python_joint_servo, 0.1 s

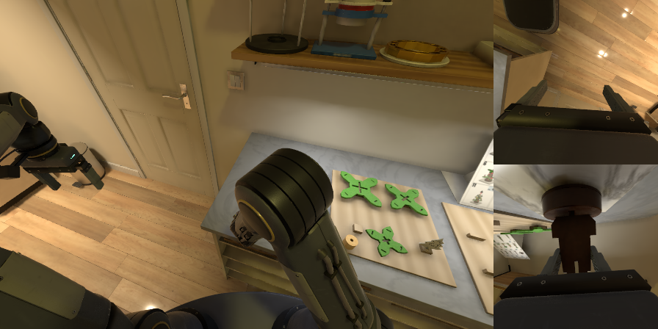R joints -62 53 -28 125 -89 64 159, 450 -146 968, 71 -63 -30, 66 75 -1, 54. L joints 3 11 -26 78 -13 83 -27, 399 463 1103, 0 0 -100, 0 100 0, 110. Torso joints 505. Base. Camera 54 0 1521, 70 -2 -71, -3 -100 0
right.servo_j([-1.077, 0.924, -0.481, 2.180, -1.552, 1.123, 2.775])
right.gripper.move(0.054)
left.servo_j([0.057, 0.188, -0.447, 1.362, -0.229, 1.444, -0.479])
left.gripper.move(0.110)
torso.move(0.505)
base.move(0.000, 0.000, 0.000)

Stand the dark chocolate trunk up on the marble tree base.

right.servo_j([-1.076, 0.927, -0.481, 2.181, -1.553, 1.123, 2.776])
right.gripper.move(0.078)
